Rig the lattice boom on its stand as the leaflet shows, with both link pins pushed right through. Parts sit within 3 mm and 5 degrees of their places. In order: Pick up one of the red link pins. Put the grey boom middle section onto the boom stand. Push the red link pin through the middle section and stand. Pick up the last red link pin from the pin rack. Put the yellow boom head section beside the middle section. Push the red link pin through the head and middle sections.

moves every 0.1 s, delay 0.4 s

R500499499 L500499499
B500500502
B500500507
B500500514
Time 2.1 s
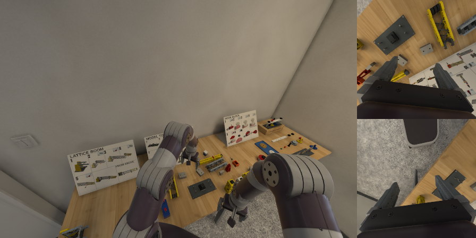C535 R564688306500600500409500541094e562564284 L520688375501600500409501541094e499578333

B500501521
B500501529
B500501536
B500501543
B501501549
B501501555
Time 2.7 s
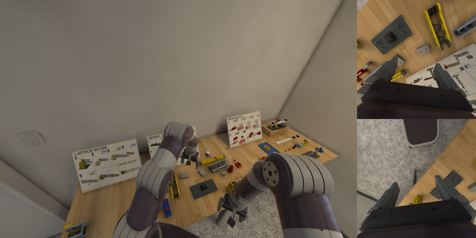C535 R564688306500600500409500541094e561564285 L520688375501600500409501541094e497578333

B500501560
B500502566
B500502571
B500502575
B500502579
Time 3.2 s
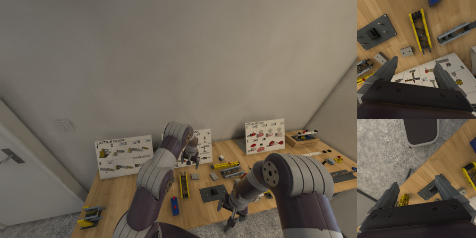C535 R564688306500600500409500541094e560564285 L520688375501600500409501541094e496578333

B501502581
B501502584
B500502586
B500502588
B500502588
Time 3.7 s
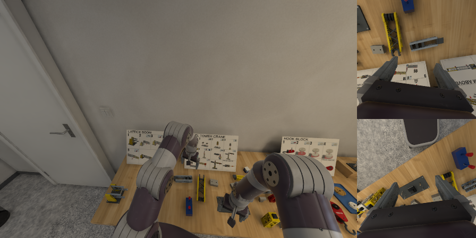C535 R564688306500600500409500541094e560564286 L520688375501600500409501541094e496578333

B500502588
B500502587
B501502586
B501502584
B500502582
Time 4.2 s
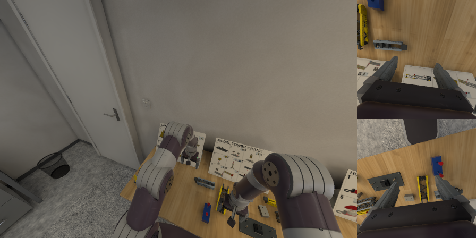C535 R564688306500600500409500541094e560564286 L520688375501600500409501541094e496578333

B500502580
B500502576
B500502571
B500501566
B501501561
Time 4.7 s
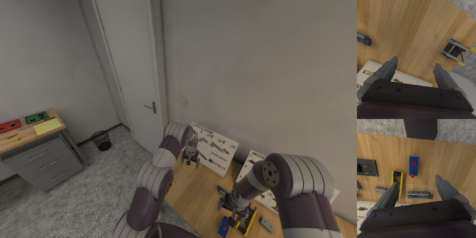C535 R564688306500600499409500541094e560564286 L520688375501600500409501541094e496578333

B501501556
B500501550
B500501543
B500501537
B500501530
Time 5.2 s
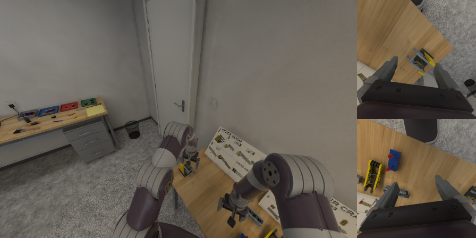C535 R564688306500600500409500541094e561564286 L520688375501600500409501541094e497578333

B500501523
B500500516
B500500508
hold
hold
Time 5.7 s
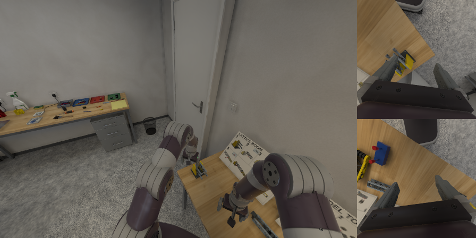C535 R564688306500600500409500541094e561564285 L520688375501600500409501541094e498578333

hold
R514501499500506500500 L509500487500507498496
R531502499500512500500 L519500473500515497490
R547504498500518500500 L529500459501523496500
R558505498500522500500 L536501451501528495494
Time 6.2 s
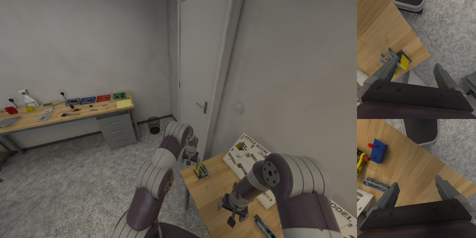C535 R564688306500600500409500541094e562564284 L520688375501600500409501541094e499578333

R564506496500525499500 L539501446500531494500
R565505494500526499500 L539501445499532493494
R563505489500526498500 L538501444499532493500
R562505483500525498500 L538501444500532493493
R560505475500524498500 L539501444500532493500
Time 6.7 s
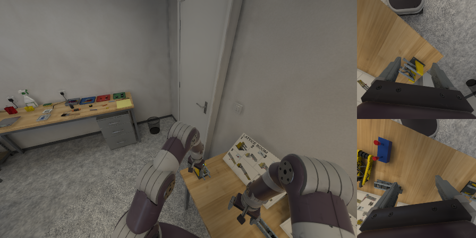C535 R584690306499600499424499565094e579568284 L533689357507600500428505570078e507574324

R558504470500524499500 L539501444500532493494
R556504466500523499500 L538501443499532493500
R554504464500523498500 L538501444499532493494
R551504460499523498500 L538501444499532493500
R548504456499522498500 L538500444499532493493
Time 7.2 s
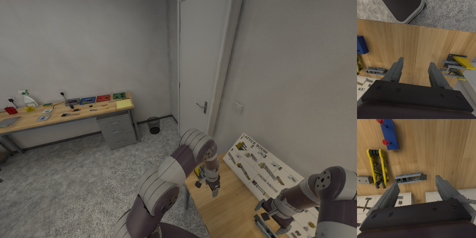C535 R616693298499600500459500591094e599573275 L553690329516599494478509597059e517573310

R542503451500522499500 L537500444499532493500
R538503446500522499500 L537500444500532492494
R533503443499521499500 L537501445500531493500
R531503442499520499500 L535501447499530493496
R528503441499520499500 L530503454499526494500
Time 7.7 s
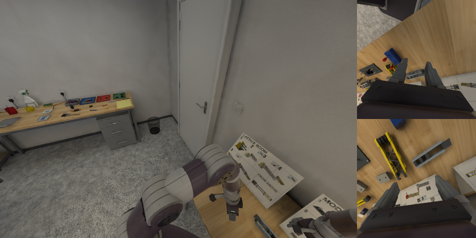C535 R643696278499600500499500600094e614578260 L573691301520597484535508593046e527577295

R526503440499520499500 L524507463499521495500
R521503438499521499500 L515514477500514496500
R515503437499520499494 L506519489
R507503435499520499500 L501518496499502499500
R502502434499519499497 L499514499
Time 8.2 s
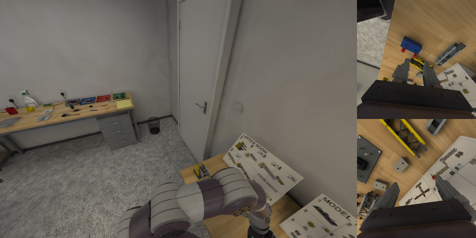C535 R658698253499600501532500595094e621582245 L589692277520595474575502566036e534584285

R498502434499519499500 L499508500
R497502434499519499496 L499504500
R497503436499518500500
R496503438499517500497
R496505447499515500500 L499500500
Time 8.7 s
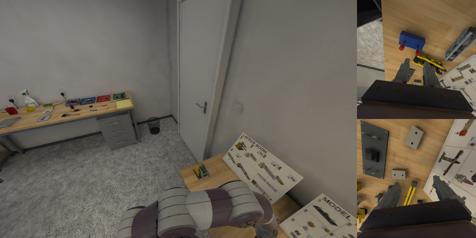C535 R666701217499600501566499575084e623588221 L594701271518594471583501556036e538593283

R497508458498512500500
R498515474498508500500
R499519488
R499518497499501499500
R499513500
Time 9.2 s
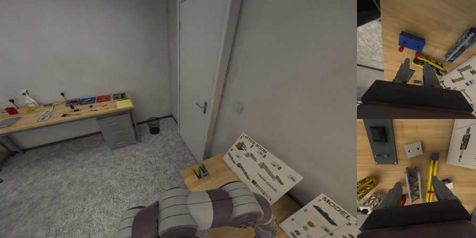C535 R665703187499600501585500552077e621595204 L594702271519594471583500556036e539594283

R500507500
R500504500
hold
R499500501
hold
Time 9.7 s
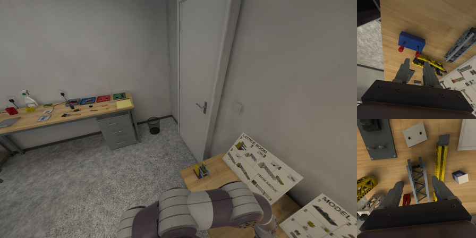C535 R664712182500600500588500548077e622602202 L594702271519594471583500556036e539593283

hold
hold
hold
R498498500 L498499500
hold
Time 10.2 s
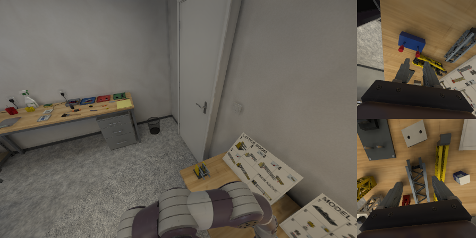C535 R665713182500600500588500548077e623603202 L594702271519594471583500556036e539593283

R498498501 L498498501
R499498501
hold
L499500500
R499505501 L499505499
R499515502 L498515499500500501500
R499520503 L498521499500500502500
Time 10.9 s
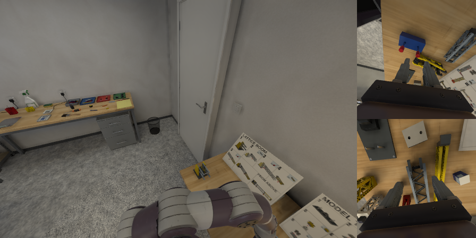C535 R664712182500600500588500548077e622602202 L593701271519594471583500556036e538593283

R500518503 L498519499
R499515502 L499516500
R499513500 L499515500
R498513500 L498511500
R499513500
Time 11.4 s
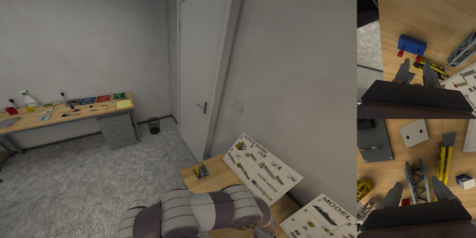C535 R664719183500600500588500548077e624608202 L593709270517594471583502556036e540599283

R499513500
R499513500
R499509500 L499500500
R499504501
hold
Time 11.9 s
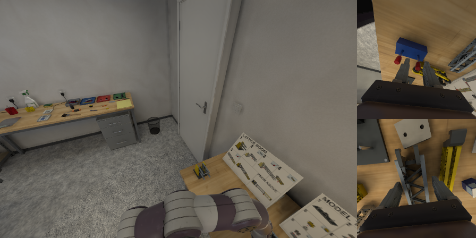C535 R664727183500600500588500548077e624615201 L593713270517594471583502556036e541603283

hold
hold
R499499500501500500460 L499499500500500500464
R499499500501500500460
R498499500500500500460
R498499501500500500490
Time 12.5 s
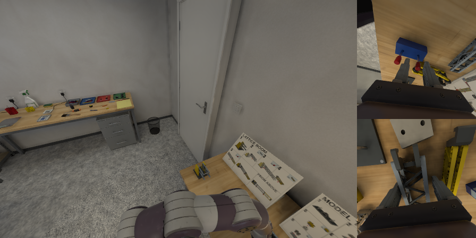C535 R664730183500600500588500548077e625617201 L593713270517594471583502556036e541603283

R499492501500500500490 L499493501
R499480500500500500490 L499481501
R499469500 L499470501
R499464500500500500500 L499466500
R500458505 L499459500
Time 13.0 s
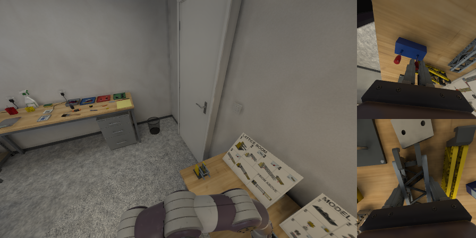C535 R664729183500600501588500548059e624617201 L593713270517594472583502556013e541602283

R500453514 L499450500
R502459530 L498444506501500500500
R503476550 L497447516503500500500
R505490563 L495465533507501500500
R506496568500501500500 L494490552511501500500
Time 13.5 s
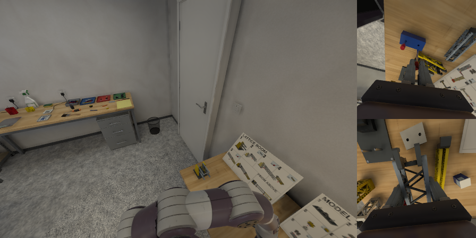C535 R665710186500600500588500548059e622599204 L593693270518594472583501556013e536587283

R504497568 L492510563514501499500
R501496568501501500500 L492516567515502498500
R495496567 L490515569517502497500
R490495566 L487514572518503497500
R489496551 L488510557515503498500
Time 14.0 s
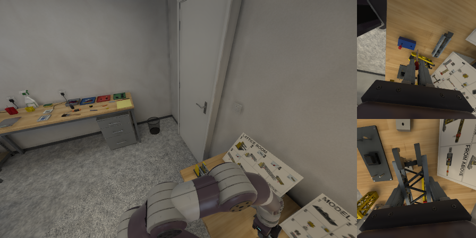C535 R667703216500600499588500547059e624590223 L591681289519597484583493555013e530577288

R493498526 L493504530
hold
hold
hold
hold
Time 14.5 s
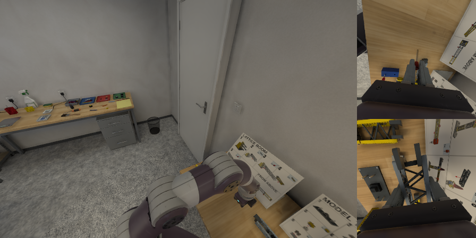C535 R664702242500600499588500547059e624587238 L587687318522597506585478548013e529580297

R498498501 L498500501
R498498501 L498500501
hold
hold
hold
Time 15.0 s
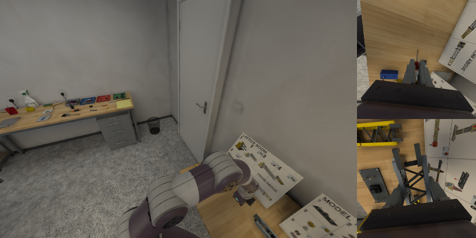C535 R664702243500600500588500547059e624587239 L586687318522597507585478547013e529580298

R490497525500501500500 L495503523505503497500
R481496551 L491507547509506494500
R474495564 L487509561511508492500
R471495563 L485508564513509492500
R466496558501501500500e491497522 L482506564516509493500e490507529
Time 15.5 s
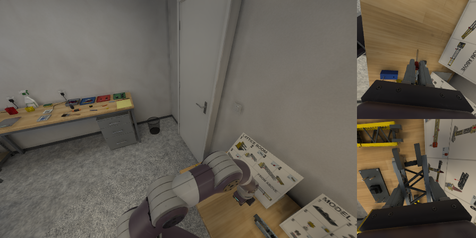C535 R662702247500600500589500546059e623587242 L586688322523597509586475545013e528581300

R463496553 L479504561517508494500e487509527
R462496546e484490534 L477502556517507496500e479515518
R462496540 L474501551515506497500
R462495538 L472499550516506498500
R456496540501501501500 L466500553518505500500
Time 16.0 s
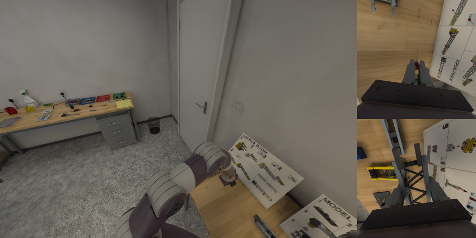C535 R647701277501600500589500545059e614583261 L579692353537589527587457524013e523585313

R448496540 L460498557520505502500
R443496537 L453498556521505503500
R440495533 L448499552521505504500
R438495527500501501500 L445500545520505505500
R435495522 L444502538519507506500
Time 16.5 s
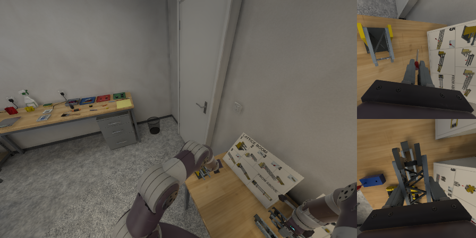C535 R626698297501600500590499544059e603578277 L564692380542578547588452501013e511592322

R434495517501501501500 L443505529517510506500
R433496512 L441507521515513506500
R432496506500501501500 L439508512514514505500
R432495505 L439510501513515503500
R435495511 L441511489512517501500
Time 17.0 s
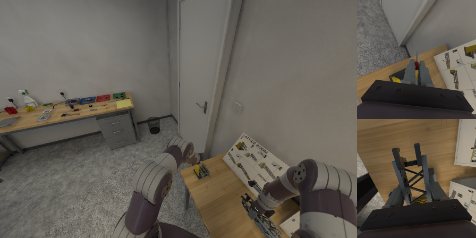C535 R594696311501600500590499543059e583574288 L537694402543563565590464475013e496598332

R445496524500501501500 L444510478511518500500
R464498543 L449508467509518497500
R482499556 L456505459508517494500
R495499561 L463501454507516492500
R501499558501500501500 L471498455506514492500
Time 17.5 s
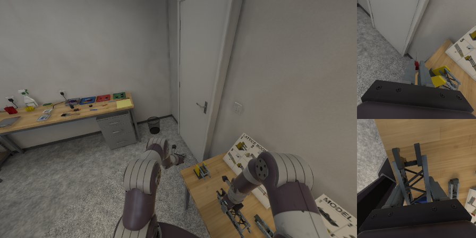C535 R562694318502600500591499542059e560572293 L507699401559550564580479443013e471605338

R503499550 L480497463504511493500
R502501542e501514511 L488497474503508495500e496524449
R501507532 L495498487
R501513522
R501516512
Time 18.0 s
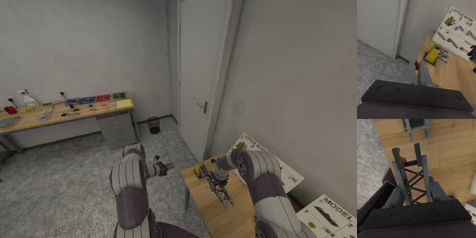C535 R557694346500600499591500541059e558583302 L489700380578536552560479423013e448612334

R500516505
R499513502
R500508500
R500505499
R501502499
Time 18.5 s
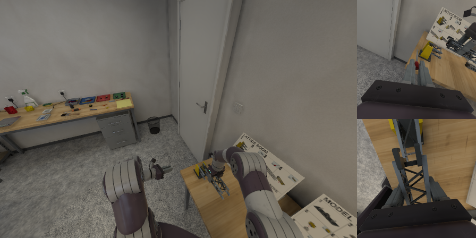C535 R557700357500600500591500541059e557593308 L487699377581533549557479421013e450617322

hold
hold
R500499499
hold
hold
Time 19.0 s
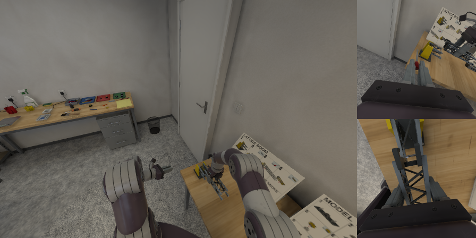C535 R557703357500600500591500541059e557595309 L487699377581533549557479421013e450617322

hold
R501500497 L501498498
R502500496 L502498497
hold
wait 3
R501500499
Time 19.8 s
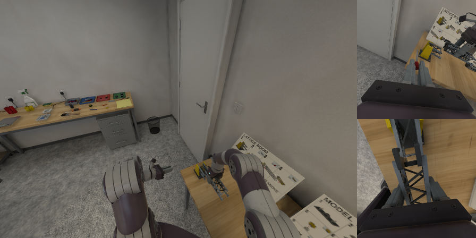C535 R557703357500600500591500541059e558595309 L488699377581533549557479421013e450616322

R501503498
R501504497
R501505497
R501505497
R501505497
R501505497
R501504498
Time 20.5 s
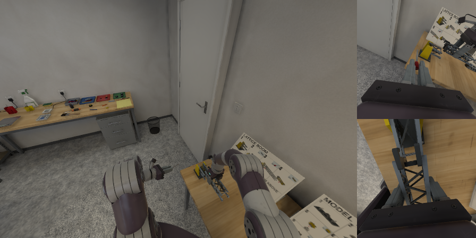C535 R558705356500600500591500541059e558596309 L487699377581533549557479421013e450616322

R501504498
R501504497
R501505497501501500500
R502505497
R502505497
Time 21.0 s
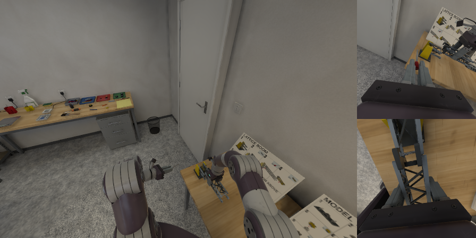C535 R558708356500600500591500541059e558598310 L487699377581533549557479421013e450616322

R501505498
R500505498
R500505498
R501504499
R501504499
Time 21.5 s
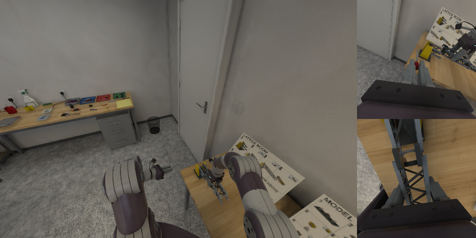C535 R559711355500600501591499540059e558600310 L487699377581533549557479421013e450616322

R501505499
R500505499
R500505500
R500505500
R500505499
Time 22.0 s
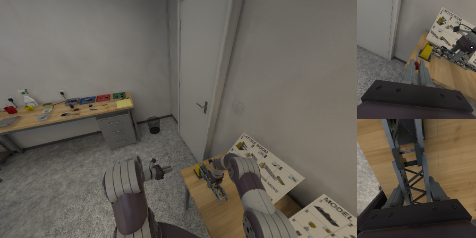C535 R559715355500600501591499540059e558602311 L487699377581533549557479421013e450616322

R500504499
R501503498
R501502498
hold
hold
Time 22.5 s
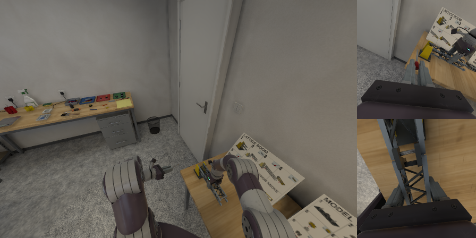C535 R558717355500600501591499541059e558605311 L488699377581533549557479421013e450616322

R501499499
hold
hold
hold
hold
R500499499501500500517
